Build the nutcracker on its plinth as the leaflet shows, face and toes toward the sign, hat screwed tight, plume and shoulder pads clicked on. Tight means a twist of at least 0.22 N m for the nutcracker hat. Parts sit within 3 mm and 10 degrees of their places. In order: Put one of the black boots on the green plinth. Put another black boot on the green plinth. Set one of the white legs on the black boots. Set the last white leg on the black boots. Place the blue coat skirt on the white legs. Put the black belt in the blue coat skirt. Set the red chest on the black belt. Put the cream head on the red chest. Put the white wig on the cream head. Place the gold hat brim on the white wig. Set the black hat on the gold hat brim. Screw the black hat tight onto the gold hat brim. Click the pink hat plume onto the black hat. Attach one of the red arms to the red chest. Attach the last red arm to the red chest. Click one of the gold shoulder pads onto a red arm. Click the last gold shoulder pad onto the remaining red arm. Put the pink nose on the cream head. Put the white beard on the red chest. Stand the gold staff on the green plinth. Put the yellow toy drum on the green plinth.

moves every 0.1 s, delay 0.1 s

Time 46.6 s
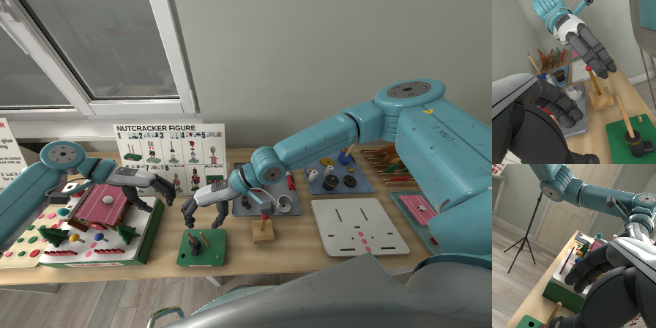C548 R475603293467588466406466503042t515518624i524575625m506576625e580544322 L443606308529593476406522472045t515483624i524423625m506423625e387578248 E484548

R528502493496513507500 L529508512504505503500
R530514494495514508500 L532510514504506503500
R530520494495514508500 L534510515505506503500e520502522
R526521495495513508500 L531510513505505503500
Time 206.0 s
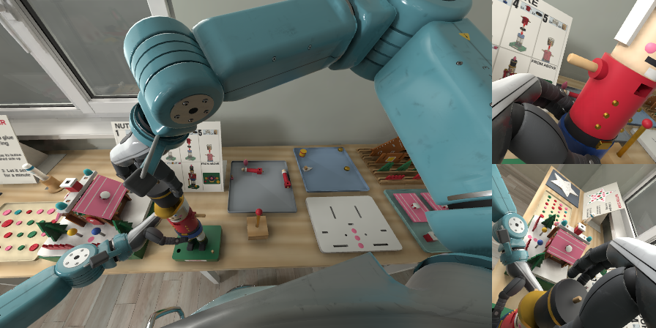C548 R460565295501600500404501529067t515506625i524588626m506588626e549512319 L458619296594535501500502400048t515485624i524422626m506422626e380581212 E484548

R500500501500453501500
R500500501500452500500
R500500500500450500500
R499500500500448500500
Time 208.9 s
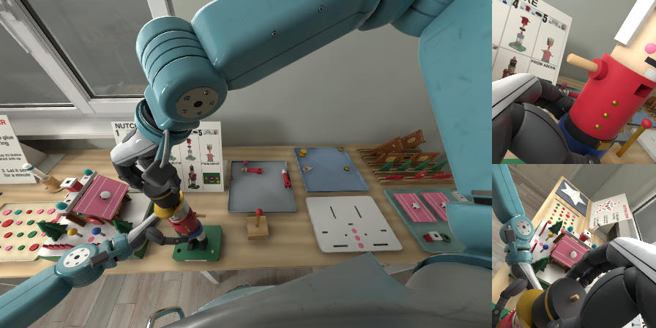C548 R460565295500600500404500528046t515514624i524576625m506576625e551497311 L459619296594535501500503400048t515485624i523422625m506422626e380581212 E484548

R500500500500550499500
R500500499500537500500t502525495i498488498m500488497
R500500499500517500500i498489498
hold
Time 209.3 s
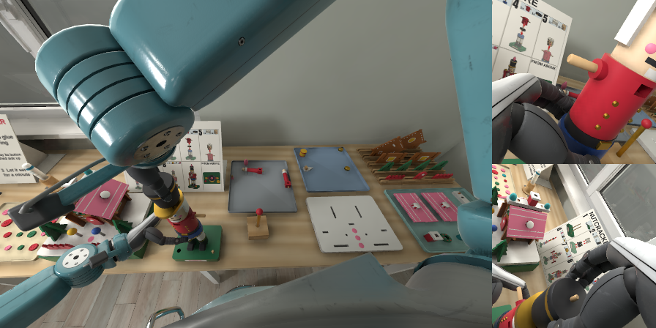C548 R460565296500600500433500574046t515514624i524575625m506576625e541486299 L459619296594535501500503400048t515485624i523422625m506422626e380581212 E484548

hold
hold
hold
hold
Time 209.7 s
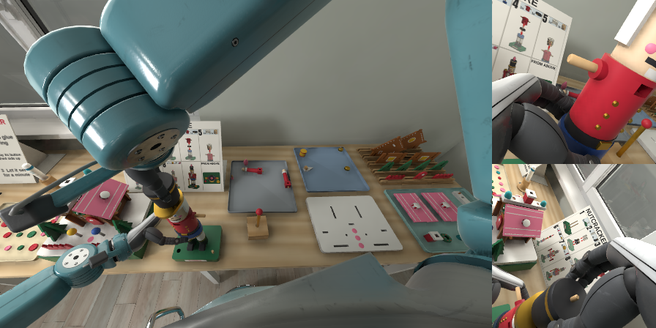C548 R460565296500600500435500576046t515514624i524576625m506576625e540485298 L459619296594535501500503400048t515485624i523422625m506422626e380581212 E484548

R501500499
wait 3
Rt502517498i499492499m500492499
Rt500504500i500498500m500498500
Rt500499500i500501500m500501500
Rt500499500i500502500m500501500
Rt500499500i500502500m500502500
Rt500498500i500502500m500502500
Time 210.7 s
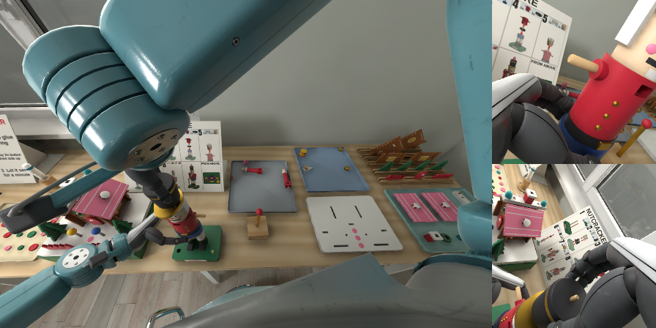C548 R460565295500600500435500576051t515512624i524578625m506578625e540485298 L459619296594535501500503400048t515485624i523422625m506422626e380581212 E484548

Rt500494500i500507500m500507500
Ri499508500m500509500
Rt500497500m500507500
Rm500502500
R500500500500493500500 Lt501478496i500511499
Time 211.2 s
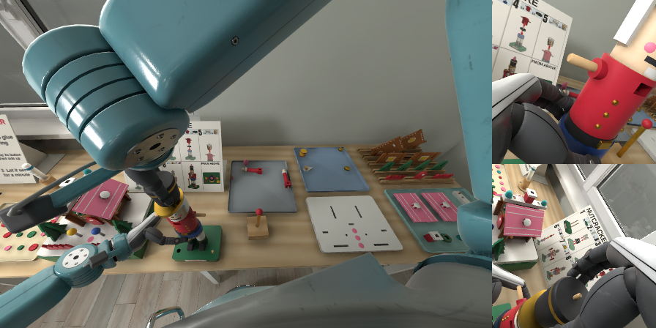C548 R460565295500600500435500576063t515507625i524585625m506586625e540485298 L459619296594535501500502400048t516485624i523422625m506422626e380581212 E484548

R500501500500474500500e519509516
R501501500500457500500
R502500501500453500500
R501500501500455501500
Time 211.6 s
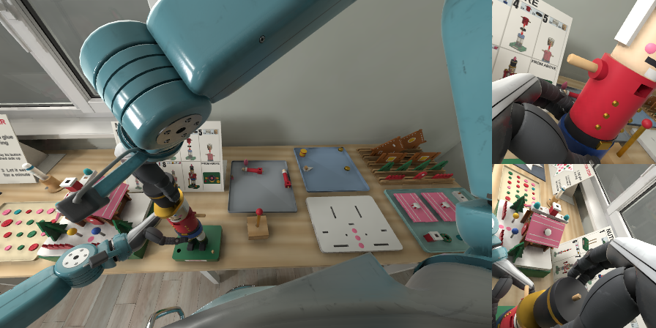C548 R460565295501600500418501558064t515507625i523586625m506587625e547490304 L459619296594535501500502400048t515485624i524422626m506422626e380581212 E484548

R499499500500456501500e516547533
R499500500500456500500e507557532
R500501501500455500500
R500501501500452500500
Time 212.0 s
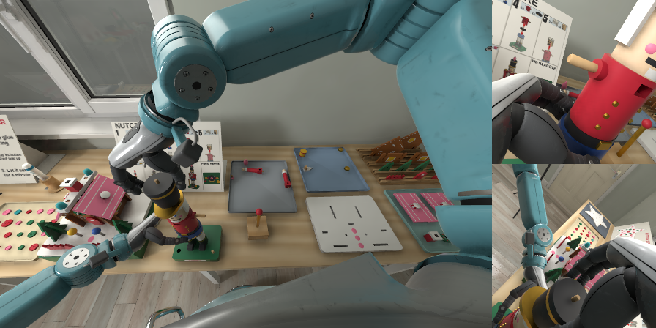C548 R460565295500600500401500487064t515507625i523586625m506587625e553509318 L459619296594535501500502400048t515485624i524422626m506422626e380581212 E484548

R500500500500449500500
R500500500500448500500
R499500500500447500500e458520494
R499500499501446500500
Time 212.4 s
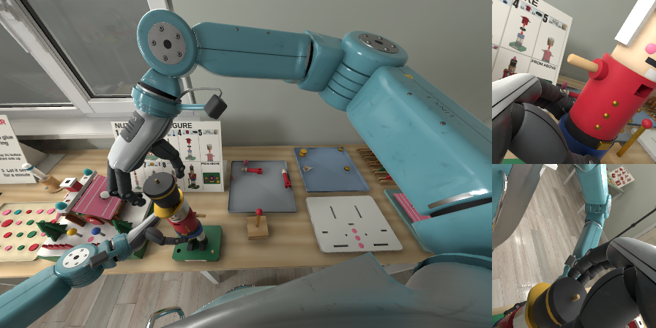C548 R460565295500600499435500424064t515507625i523586625m506587625e544528322 L459619296594535501500502400048t515485624i524422626m506422626e380581212 E484548

R499500499501452500500t500504500i500496500m500496500e458494484
R500500499501473500500t500509500i500490500m500490500
R501500500501491499500t500511500i500488500m500488500
Rt500501500i500499500m500499500
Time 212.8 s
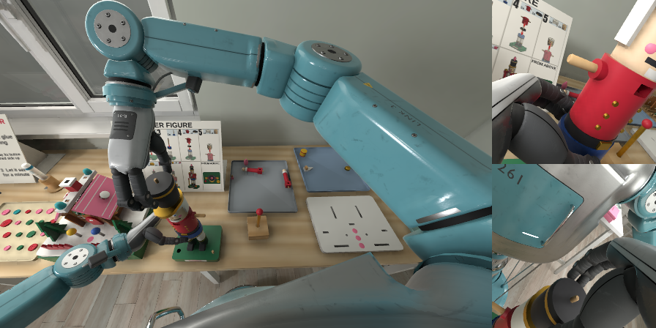C548 R460564294500600499492499400057t515510625i523582625m506583626e528528317 L459618296594535501500502400048t515485624i524422626m506422626e380580212 E484548

Rt501506499i500499500m500499499
Rt501517497i500495499m500495498
Rt502525495i499489498m500489497
Ri499488498m500489497
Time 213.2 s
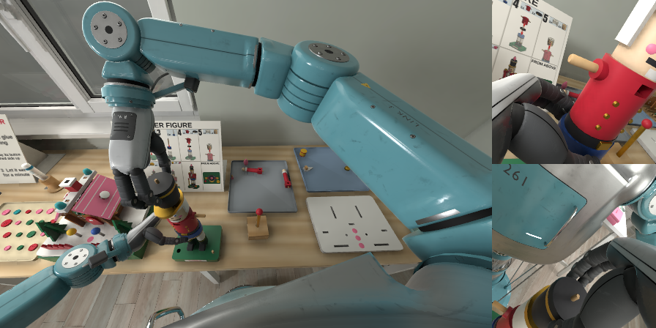C548 R461565294501600499494499400050t515514624i524579625m506579625e527528317 L459618296594535501500502400048t515485624i524422626m506422626e380580212 E484548

Rt502525495i499485498m499485497
hold
R500499500500507500500
R500500500501527500500
R500500500501544500500e541489513
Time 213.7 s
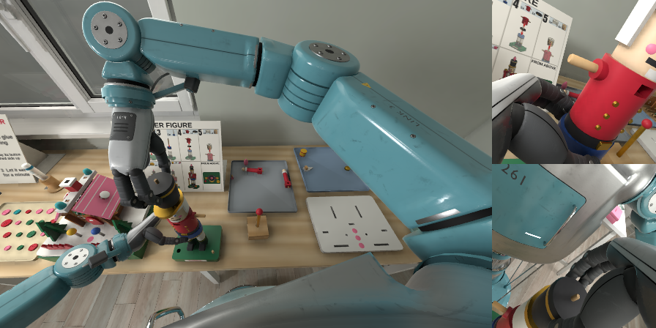C548 R460565294501600499490499401046t515516624i524577625m506577625e528528317 L459618296594535501500502400048t515485624i524422626m506422626e380580212 E484548

R501500501500552500500
R501500500500553501500e546476505
R500500500500553501500
R500500500500551501500t502525494i498487498m501487497e527452487 Li499510498m500511497
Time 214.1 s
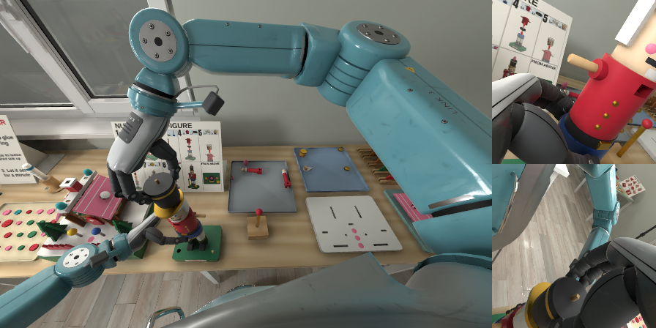C548 R460565295501600500428501431042t515518624i525576625m505575625e546522321 L458619296594535501500502400044t515483624i524424626m506424625e380581212 E484548

R500500500500546501500t502522495m501488497 Lt501483497m500509497
R501499499500543500500t502519496i498490498m501489497 Lt501485498i499508499m500508498
R500500499500542500500t502516497i498491499m501491498 Lt501486498i499507499
R500500500500541500500t502515498 Lt501486498m500507498
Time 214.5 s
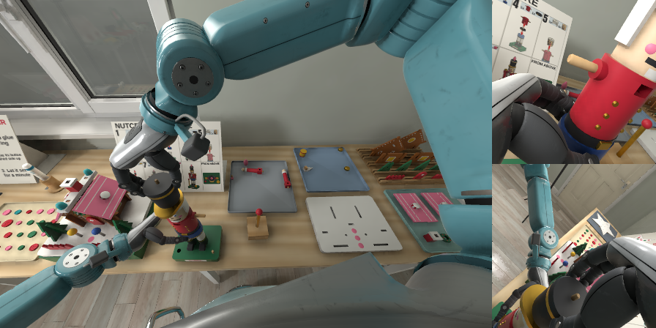C548 R460565295500600500401500486042t514519624i525575625m505575625e553500313 L458619296594535501500502400044t515482624i524424625m506424625e380581212 E484548

R500499500500541500500t502514498i498492499m501492498e478458457
R500500500500546500500e473472464 Lt501484498
R500500500500549500500t501513498 Li499507499m500508499
R500500499500534500500t501513498i498493499m500493499 Lt501486498m500507499
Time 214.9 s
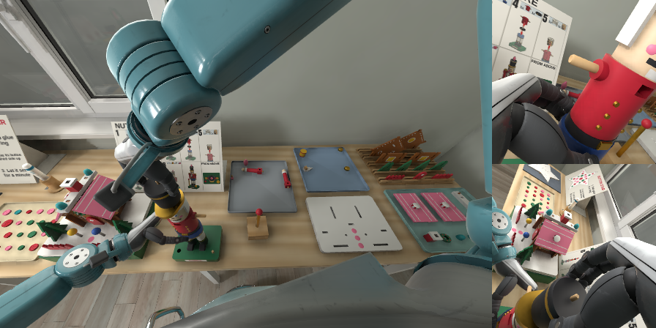C548 R460565296500600500416500554043t514517625i525575626m506575625e544483297 L459619296594535501500502400044t515483624i524424625m506424625e380581212 E484548

Rt502511498i499494499m500494499 Lt501487498i499506499
R500500500 Lt501488498m500506498
Ri499494499 Lt501489498i500506499
R500500500500500500500t502514498i498493499
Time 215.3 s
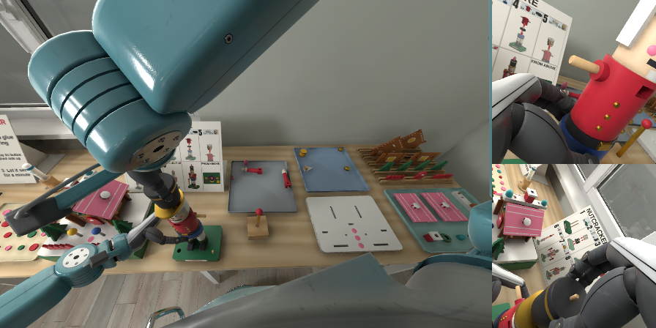C548 R461565296500600500435500576043t514516624i525575626m506575626e539481291 L459619296594535501500502400045t514484624i524424625m506424625e380581212 E484548

Rt502517497m500493498 Lt502484498i500507499m500507499
Rt501510499i499495499m500496499 Lt502480497i499509499m500509498
Rt500501500i500499500m500499500 Lt502477496i499511499m500511498
Rt500499500i501500500m501500500 Li498512498m500511497
Ri500501500m500501500
Rt500499500i500502500m500502500 Li499512498
Rt500499500i500502500m500502500 Lt502477496i499511498
Rt501494500i499508500m500508500
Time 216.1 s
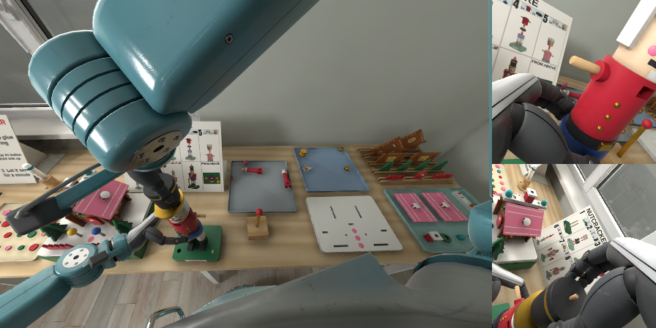C548 R461565296500600500435500576051t514512625i525579626m506578626e539481291 L458619296594535501500502400048t515486625i524423626m506423625e380581212 E484548

Rt501493500i499508500m500509500
Rt501496500
Rm500502500
R500500500500491500500
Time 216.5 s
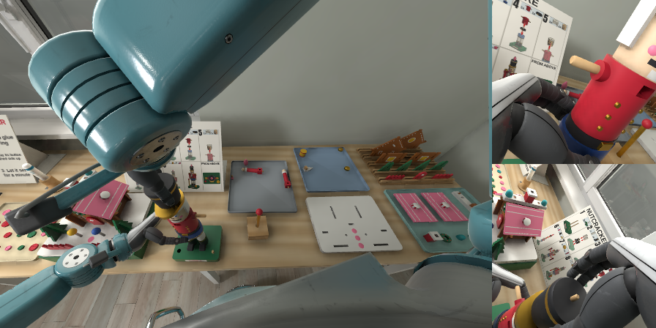C548 R461565296500600500435500576065t515507625i524586626m506587626e539481291 L458619296594535501500502400048t515486625i524423626m506423625e380581212 E484548

R500500500500470501500
R501500500499456501500 Lt502476495i499512498m499512497
R501500501500455501500
R500500501500458500500
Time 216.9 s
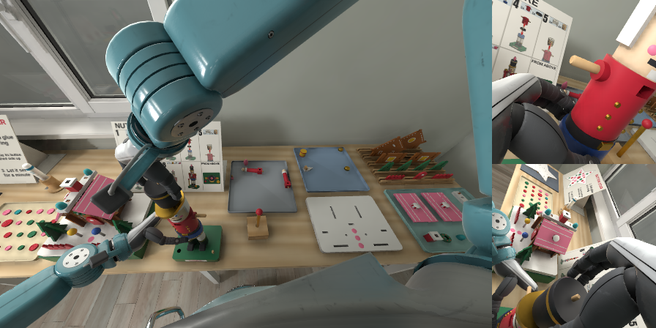C548 R461565295500600500408500540064t515507625i524587626m506586626e546486301 L458619296594535501500502400045t515484624i524424625m506424625e380581212 E484548

R499501500500459500500 Lt501481497i499509499m500509498
R499500500500459500500 Lt501484498i499508499m500508498
R501500501500457500500 Lt501487498i499507499m500507498
R501501501500453500500 Lt501488498i499506499m500506499
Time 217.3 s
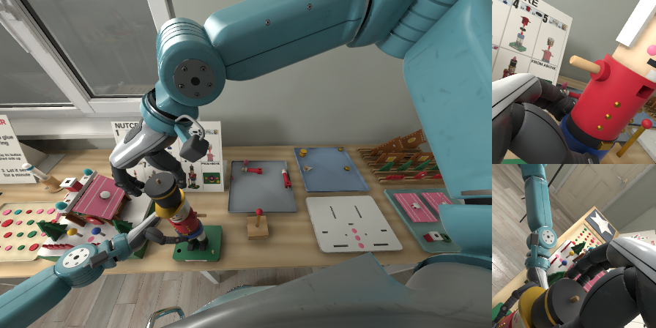C548 R460565295500600500401500488064t515507625i524587626m506586626e553504315 L459619296594535501500502400043t515482624i524424626m506425625e380581212 E484548

R500501500500450500500 Lt501489498m500505499
R499501500501448500500e465534504 Li499506499
R499500499501447500500 Lt501486498m500506499
R499500499501446500500 Lt502482497i499508499m500508498
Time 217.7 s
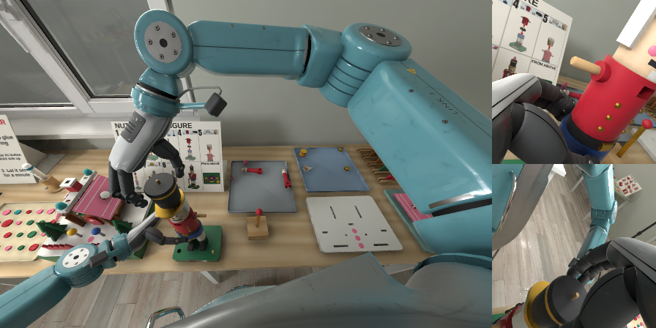C548 R460565295500600500441499419064t515507625i524587626m506586626e545524322 L459619296594535501500502400047t515485624i524423626m506424625e380581212 E484548

R500500499500451500500t500503500i500499500m500496500e454505486 Lt502479497i499510499m500510498
R500500500501470500500t500509500i500493500m500491500 Lt502477496i499512498m500511497
R500500500t500511500i500490500m500488500 Lt502478496
Rt500510500i500490500m500494500 Lt501483497i499509499m500509498
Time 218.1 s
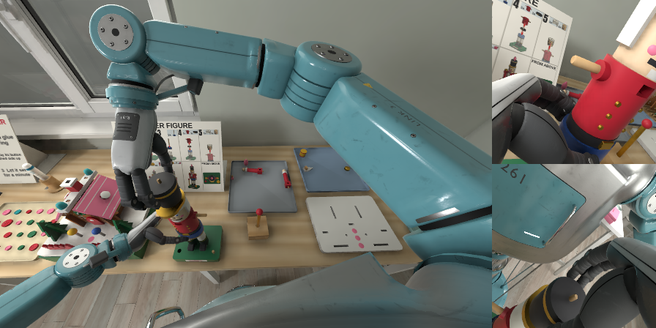C548 R461565295499600499493498400054t515512625i524583626m506580626e529528318 L459619296594535501500502400042t515482624i524425625m506425625e380581212 E484548

Rt500497499i500495499m500499499 Lt502486498i499506499m500507498
Rt500504499i499498499m500496498 Lt501488498i499506499m500506498
Rt501516498i499494499m500491498 Lt501490499i500505499m500505499
R500500500500500500500t502525496i499489499m500487497 Lt501492499
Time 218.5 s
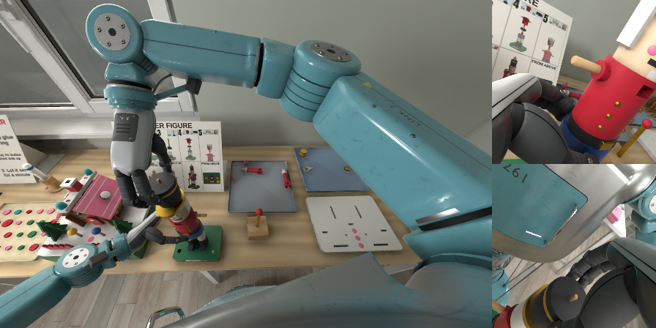C548 R461565295499600500493499400048t515513624i524577625m506576625e528528317 L458619296594535501500502400043t515482624i524425625m506425625e380581212 E484548

Rt502526495i499487498m500486496 Li500504499m500504499
Rt501527494i498486497m500484495
R500500500500505500500i498486497m499485496 Lt501489499m500505499
R500500500500524500500e523494508 Lt502486498i499507500m500507499
R500500501500543500500 Lt502482497i499509499m500508498
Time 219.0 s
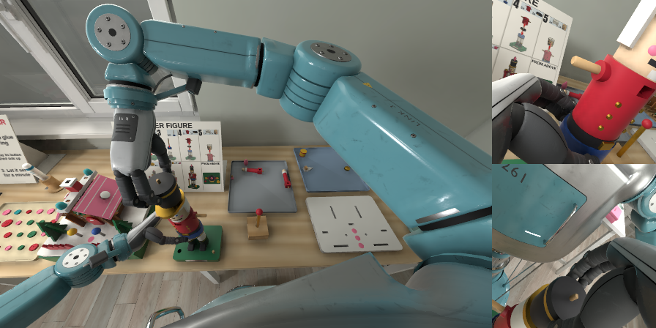C548 R460565294500600499490499400046t515514624i524576625m506576625e529528317 L458619296594535501500502400046t515484625i524423625m507424625e380581212 E484548

R501500501500552500500e547482510 Lt502480496m499510497
R501500500500554500500 Li499510498
R500500500499553501500e536465496
R500500500499551501500 Lt502477496i499511498m500511497
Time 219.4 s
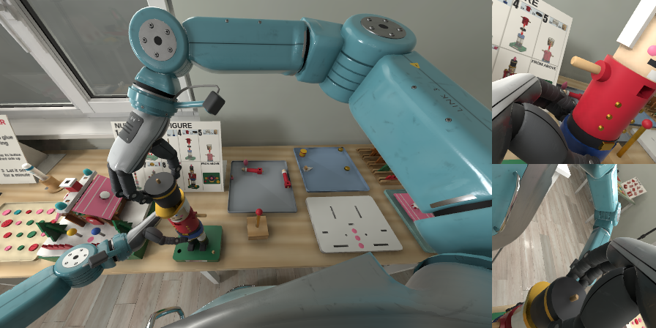C548 R460565295500600501428501430046t515514624i524576625m506575625e546520321 L458619296594535501500502400047t515485625i524423626m506423626e380581212 E484548

R501500499499547501500e514446477
R500500499500543501500t502527495i499488498m500486496 Lt503476495
R500500499500541500500e490439456
R500500499499540500500
